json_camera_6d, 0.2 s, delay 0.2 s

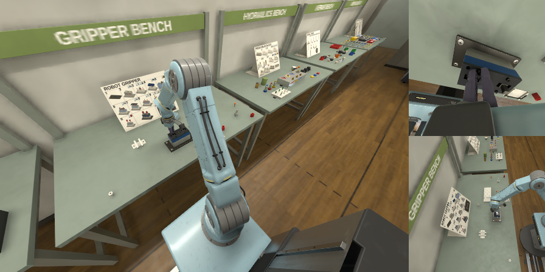R -193 -28 804, 1 68 73, 34 -69 64, 8. Base. Camera 664, 0 -68 -73
{"arm": {"position": [-0.193, -0.028, 0.804], "rotation": [-0.942, -0.241, 0.234, 0.335, -0.690, 0.642], "gripper": 0.008}, "base": [0.000, 0.000, 0.000]}

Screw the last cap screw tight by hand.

{"arm": {"position": [-0.196, -0.030, 0.806], "rotation": [-0.293, -0.694, 0.658, 0.956, -0.216, 0.198], "gripper": 0.000}, "base": [0.000, 0.000, 0.000]}
